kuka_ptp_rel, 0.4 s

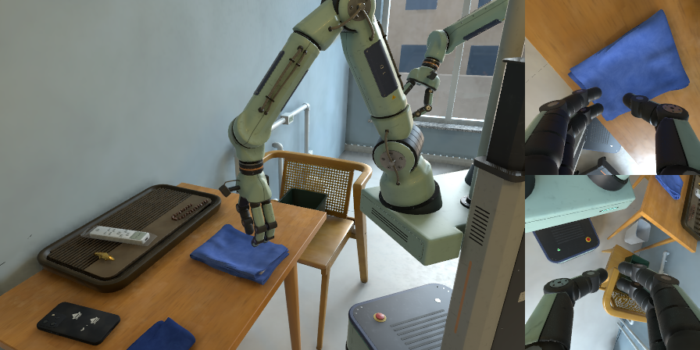R joints -37 6 -19 125 -2 64 -73, 380 -46 993, -12 49 -86, 45 80 39, 16, tips 0 -19 176, 15 19 178, -15 19 178. L joints 42 1 -50 122 -10 44 90, 49 649 837, -1 0 -100, 97 23 -1, 33, tips 0 29 177, 15 -27 178, -15 -27 178. Torso joints 400. Camera -782 873 1384, 87 -26 -41, -30 -95 -4

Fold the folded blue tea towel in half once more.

R: PTP_REL {A1 -0.01, A2 -0.06, A3 0.00, A4 0.05, A5 -0.01, A6 -0.01, A7 0.01}
L: PTP_REL {A1 -0.29, A2 4.44, A3 -0.48, A4 -2.62, A5 5.48, A6 0.26, A7 11.08}
L: GRIP(45.1)
L: SET_thumb({thumb_x 0.0, thumb_y 2.3, thumb_z 0.0})
L: SET_index({index_x 0.0, index_y -2.0, index_z 0.0})
L: SET_middle({middle_x 0.0, middle_y -2.3, middle_z 0.0})
